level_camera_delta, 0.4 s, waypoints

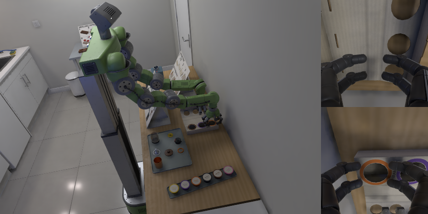R 204 1164 1223, -1 100 9, -99 0 -12, 47, tips 19 -30 131, 18 32 131, -18 31 130, -18 -31 130. L 143 1162 1363, 0 100 0, -12 0 99, 27, tips 19 22 131, 18 -21 131, -18 -22 131, -18 22 131. Base. Camera 1203, -9 61 78, 99 15 0

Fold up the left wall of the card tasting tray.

R494516499502500500509t499499501i500507507m500501501r500500500 L505475520500544500519t500509500i500490500m500491500r500509500 B500500500
